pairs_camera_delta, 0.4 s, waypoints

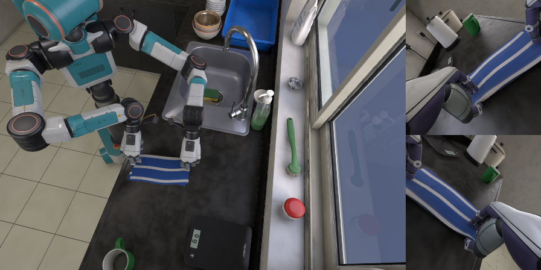R -265 90 976, -4 50 87, -10 86 -50, 29, tips 15 26 122, 24 70 123, 6 70 123, -8 31 78, -18 32 70. L -67 111 972, -3 49 87, 10 -86 49, 28, tips 15 -26 121, 24 -69 123, 6 -70 123, -8 -31 77, -18 -32 68. Camera 1721, 3 -50 -87

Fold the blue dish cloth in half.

R: position x=+0 y=-3 z=+2 grip=-1 thumb thumb_x=+0 thumb_y=-1 thumb_z=+1 index index_x=+0 index_y=-1 index_z=+0 middle middle_x=+0 middle_y=+0 middle_z=+0 ring ring_x=+0 ring_y=+0 ring_z=+0 little little_x=+0 little_y=+1 little_z=+2 | L: position x=+0 y=-3 z=+1 grip=+1 thumb thumb_x=+0 thumb_y=+1 thumb_z=+1 index index_x=+0 index_y=-1 index_z=+0 middle middle_x=+0 middle_y=+0 middle_z=+0 ring ring_x=+0 ring_y=+0 ring_z=+0 little little_x=+0 little_y=-1 little_z=+2
